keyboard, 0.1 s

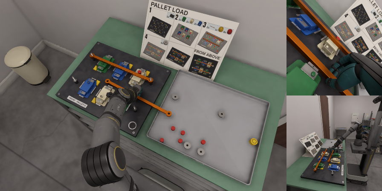R -87 832 404, 0 100 0, 52 0 85, 11, tips 13 28 104, 20 51 105, 5 51 105. Base. Camera 869, -6 90 44, 100 7 0

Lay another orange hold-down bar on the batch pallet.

> r2 x11
